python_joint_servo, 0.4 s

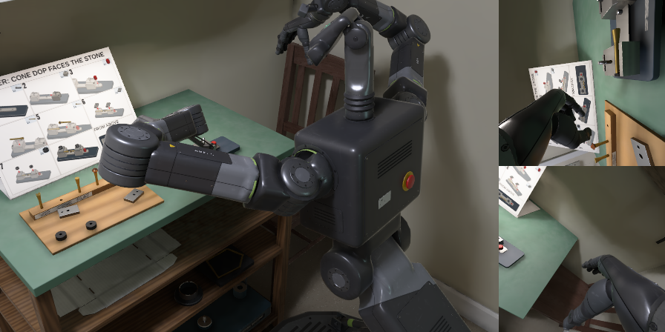R joints 133 59 -79 117 -88 98 -122, 431 -235 253, 0 0 -100, 100 0 0, 96, tips 15 -12 123, 21 106 124, 4 106 125, -13 107 122, -28 104 102. L joints 133 53 -124 128 38 -74 36, 539 281 95, 43 66 -62, -85 53 -2, 13, tips 15 -27 124, 15 -67 125, 7 -44 74, -10 -41 66, -21 -39 60. Torso joints 181. Camera -457 897 810, 57 -61 -55, -72 -69 2
right.servo_j([2.326, 1.025, -1.378, 2.035, -1.532, 1.713, -2.132])
right.gripper.move(0.096)
right.move_thumb(0.015, -0.012, 0.123)
right.move_index(0.021, 0.106, 0.124)
right.move_middle(0.004, 0.106, 0.125)
right.move_ring(-0.013, 0.107, 0.122)
right.move_little(-0.028, 0.104, 0.102)
left.servo_j([2.327, 0.931, -2.169, 2.228, 0.668, -1.287, 0.631])
left.gripper.move(0.013)
left.move_thumb(0.015, -0.027, 0.124)
left.move_index(0.015, -0.067, 0.125)
left.move_middle(0.007, -0.044, 0.074)
left.move_ring(-0.010, -0.041, 0.066)
left.move_little(-0.021, -0.039, 0.060)
torso.move(0.181)

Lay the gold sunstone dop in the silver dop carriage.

right.servo_j([2.323, 1.025, -1.380, 2.034, -1.534, 1.711, -2.133])
left.servo_j([2.246, 1.325, -2.140, 2.157, 0.459, -0.817, 0.120])
left.gripper.move(0.012)
left.move_index(0.015, -0.066, 0.125)
